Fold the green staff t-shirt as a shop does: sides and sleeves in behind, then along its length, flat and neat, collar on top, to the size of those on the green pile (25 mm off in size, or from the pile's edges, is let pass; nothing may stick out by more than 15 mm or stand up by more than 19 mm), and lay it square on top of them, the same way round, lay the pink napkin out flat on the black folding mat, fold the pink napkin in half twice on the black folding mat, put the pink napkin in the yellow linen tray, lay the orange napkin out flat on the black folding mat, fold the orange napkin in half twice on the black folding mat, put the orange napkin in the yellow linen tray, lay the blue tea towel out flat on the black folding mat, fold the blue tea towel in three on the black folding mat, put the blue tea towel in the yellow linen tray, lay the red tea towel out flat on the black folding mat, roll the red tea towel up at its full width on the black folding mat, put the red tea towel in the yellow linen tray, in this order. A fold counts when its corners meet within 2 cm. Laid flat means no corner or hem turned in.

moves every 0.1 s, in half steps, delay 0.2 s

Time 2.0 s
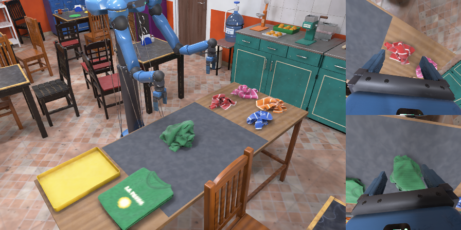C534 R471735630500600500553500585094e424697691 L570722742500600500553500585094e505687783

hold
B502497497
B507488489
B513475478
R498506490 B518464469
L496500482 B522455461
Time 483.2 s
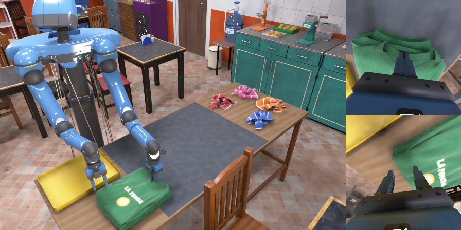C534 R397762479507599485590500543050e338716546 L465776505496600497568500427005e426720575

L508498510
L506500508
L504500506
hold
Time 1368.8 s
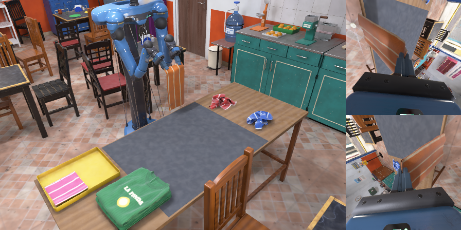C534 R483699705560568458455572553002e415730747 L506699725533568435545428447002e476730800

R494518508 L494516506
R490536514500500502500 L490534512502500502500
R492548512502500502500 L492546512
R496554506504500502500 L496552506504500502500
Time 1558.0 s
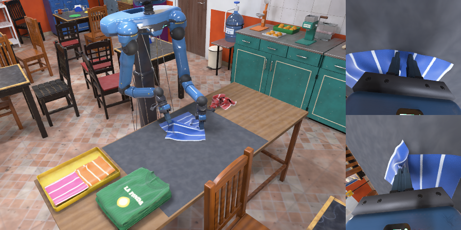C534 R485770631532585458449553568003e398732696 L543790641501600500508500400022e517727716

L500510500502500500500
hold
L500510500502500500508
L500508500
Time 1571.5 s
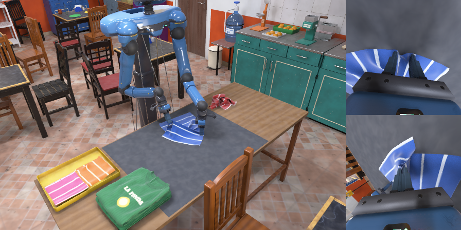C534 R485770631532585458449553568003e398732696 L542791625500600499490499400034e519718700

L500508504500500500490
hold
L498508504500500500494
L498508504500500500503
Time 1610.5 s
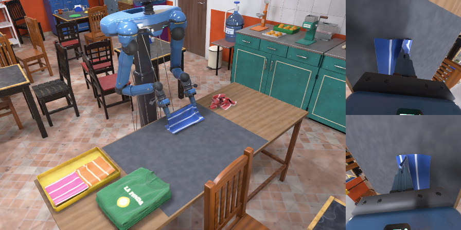C534 R483765643531587461446550568003e392730694 L533768683531587461554450432003e497731782

R486526514 L490524514
R490524514 L490522514
R490524514 L490522512
R490524514 L492522510
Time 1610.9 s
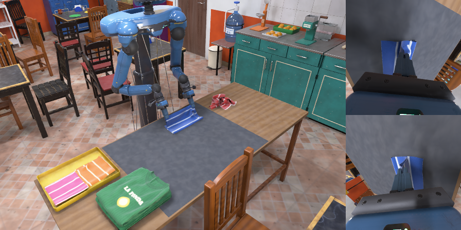C534 R480771646531587461446550568003e386728694 L530773686531587461554450432003e497729787

R492522512 L494520510498500500500
R494524510 L494518510
R496524508 L494520508
R496522506498500498500 L496520506498500498500
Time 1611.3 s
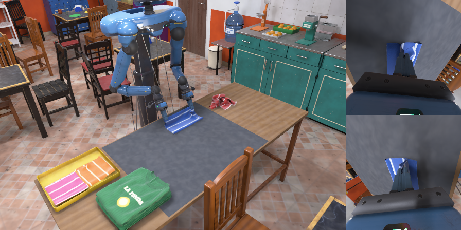C534 R478776649531587461446550568003e382726693 L529778688531586460554450432003e498727790

R496524506 L496520506
R498524506 L496520506
R498524506498500498500 L496522506498500498500
R498520504 L496518504
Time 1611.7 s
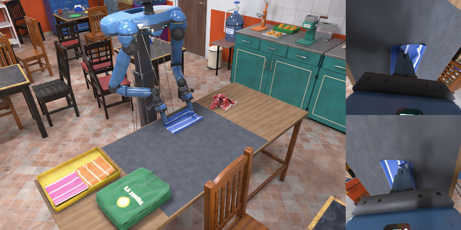C534 R477782651532586460446551567003e380725691 L528782690532586459553448433003e498726793

R498516502 L496514502
hold
R500502500498500500500
hold
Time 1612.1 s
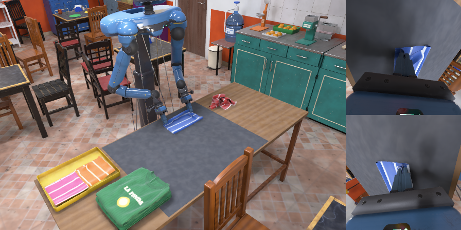C534 R477786651533585459447552567003e380725690 L527786691533585459553447433003e500726794

hold
R502492498 L502494498
R506484492502500500500 L506488496
R510474484502502502500 L508480490
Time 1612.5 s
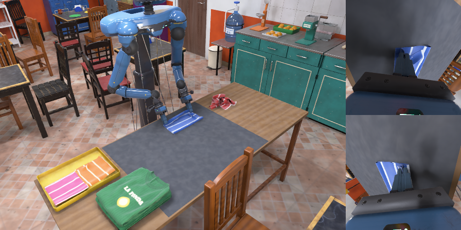C534 R477786651533585459447553566003e380725690 L527786690533585459553447433003e500726794

R512466480502502502500 L510472484502500502500
R516460478 L514466482504502502500
R518460476502502502500 L518462480
R518460476 L518464480
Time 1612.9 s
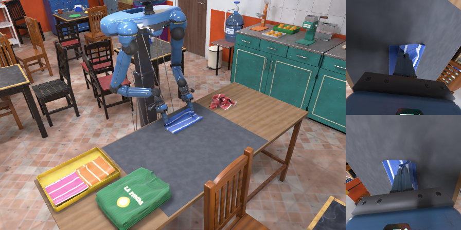C534 R479780648532586460447551568003e383726692 L529781688532586459553448432003e498727791

R518458478502500502500 L516466478502500502500
R520458478 L516464478
R520458476502500502500 L516460478502500502500
R518458476 L516460478
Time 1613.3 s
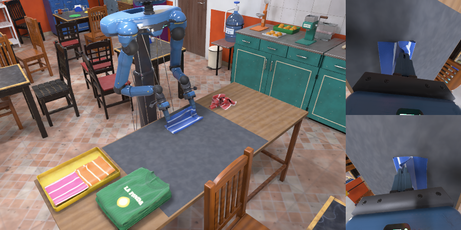C534 R483770643531587461447549569003e390729694 L533773683531587460553450431003e496730785

R518456476502502502500 L516458476502500502500
R520454474 L518458474504500502500
R522456474502500502500 L520458472
R522462472 L522462472502500502500
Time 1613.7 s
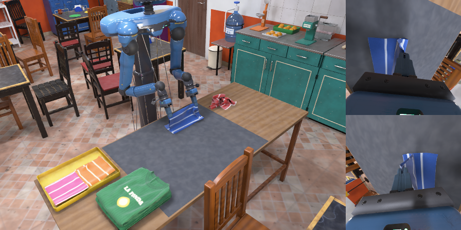C534 R488761638529588462447548570003e399733692 L536764678529588462553452431003e497732776

R522466470502500502500 L524466474502500502500
R524476470502500502500 L524474474
R524486470502500502500 L524484472502500502500
R527494466502500502500 L527494468504500502500
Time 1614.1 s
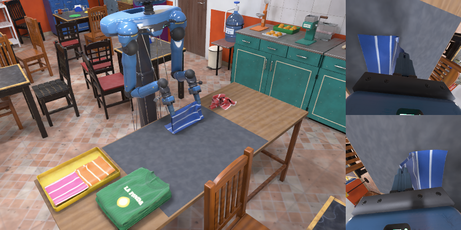C534 R493753631528589464446546570003e411735688 L541756672528589463554453430003e500735764

R531498462502500502500 L529498464
R533502459502500502500 L531502460502500502500
R535502457504500502500 L533504459502500502500
R533500459 L531502460502500502500
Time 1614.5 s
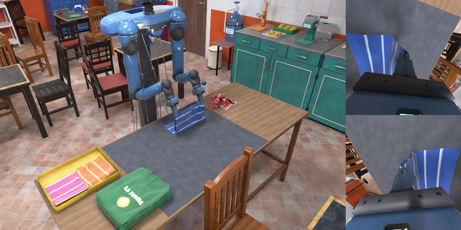C534 R499752623527590465445544571003e422736682 L547755665527590465554456429003e503736754

R529498464502500502500 L529502466502500502500
R522498474502500502500 L520502474504500502500
R512500486502500502500 L510500484
R498502504500500500500 L496502500
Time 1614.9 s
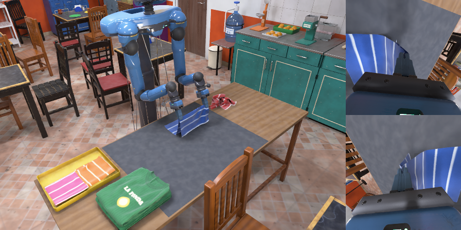C534 R506752615525591467444541572003e432735675 L554756656525591467555458428003e508735743

R486504520 L486506518
R475508532498500498500 L476508530498500498500
R469510538 L471510538496500498500
R467512539498500498500 L469514540
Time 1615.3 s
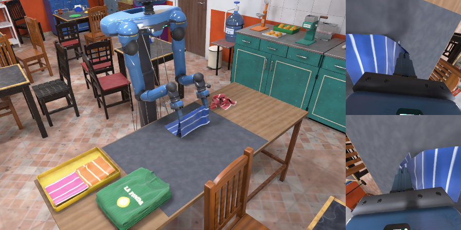C534 R505753616525591467444541572003e432735675 L553757657525591467555459427003e508735742

R469514540496500498500 L471514538498500498500
R473516534496500498500 L475514534496500498500
R480512524498500498500 L480510526496500498500
R488506514 L488504514
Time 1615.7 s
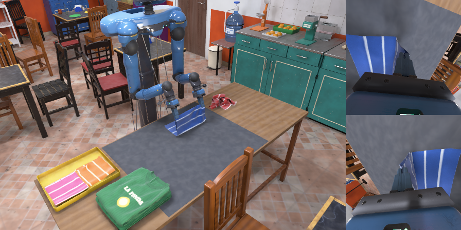C534 R498756625526590465445544571003e421736683 L546760666527590465554456428003e503736754

hold
L500502500
hold
hold
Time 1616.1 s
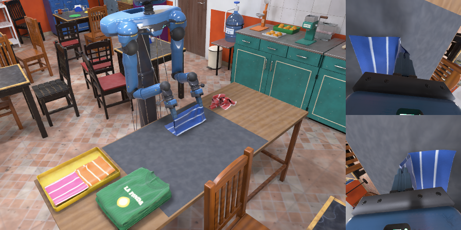C534 R496757627527590465445545571003e416736686 L544760669528589464554455429003e501736760

hold
hold
hold
R492500508498500498500 L494500506
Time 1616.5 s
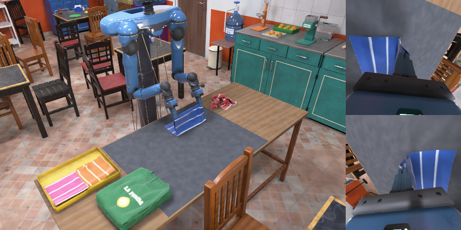C534 R496757627527590465445544571003e416736685 L544761669527589464554455429003e501736760

R484500518 L488500516498500498500
R480502526498500498500 L482500524
R478502528498500498500 L480502526498500498500
R480504526498500498500 L482502524496500498500
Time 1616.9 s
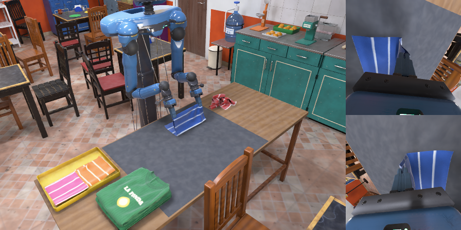C534 R494757630528589464446546571003e413735687 L543761671528589463554454429003e500735762

R484506522496500498500 L486502518496500498500
R488508516496500498500 L490506514498500498500
R490510512498500498500 L492510512496500498500
R494512508 L494514510
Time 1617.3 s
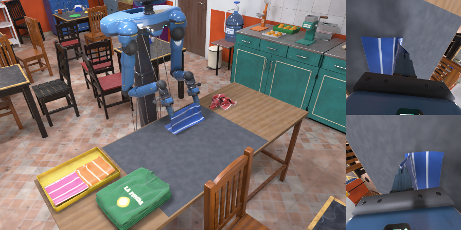C534 R489758635529587461447548569003e405734690 L539761676530587461553451430003e498734770

R496516506 L494516506
R496522504 L496520502
R496524502 L496522502
R498522504 L496522502
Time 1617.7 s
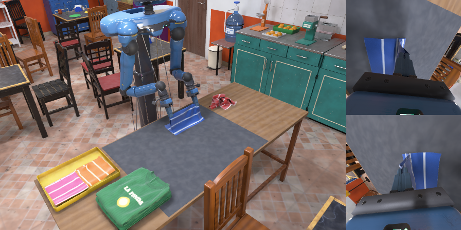C534 R488762637530587461447549569003e401733692 L537765677530586460552450431003e497733775

R496522506 L496520504
R494522508 L496520506
R492520510498500498500 L494518510
R490520512 L490516512
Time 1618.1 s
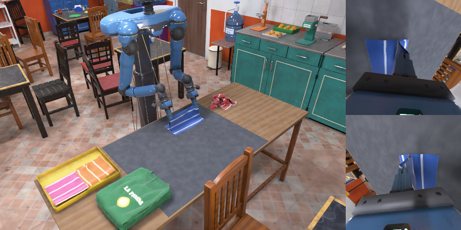C534 R487767638530587461447549569003e399732693 L537770678530587460552450431003e497732777

R490520512 L488516512
R492514510 L492512510
R494510508 L496508506
R498506506 L498506504
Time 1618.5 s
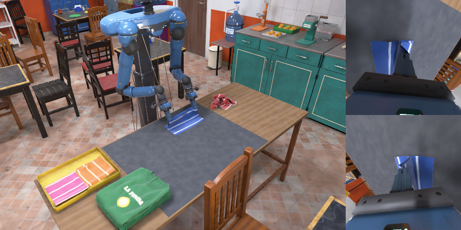C534 R485771640531587460447550569003e394731694 L535773680530586460552450431003e496731780

hold
hold
hold
R498502502 L498502502500498498500
R496508504498500498500 L494506506498498498500
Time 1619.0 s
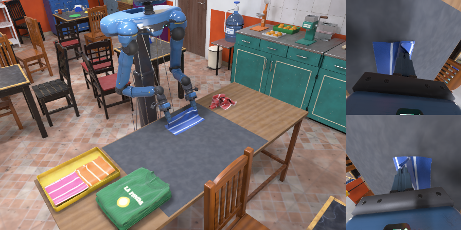C534 R485773641531587461447550569003e393730694 L534775681530587460552450431003e496731781

R492514510 L492512510498500498500
R488518514498500498500 L490516512498502498500
R486518516498500498500 L490518514496500498500
R488518514496500498500 L488518514496500498500
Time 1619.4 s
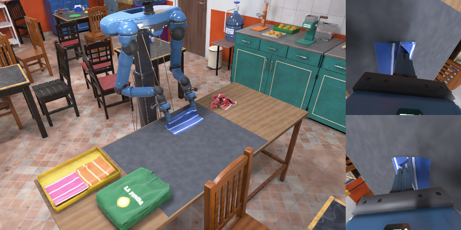C534 R484774642531586460448551568003e391730694 L533776682532586460552449432003e496730784

R488516512494500496500 L490516512496500498500
R490514512494500496500 L492514510494500496500
R490514512494500494500 L494512508492500494500
R492514512492500494500 L494512510492500494500
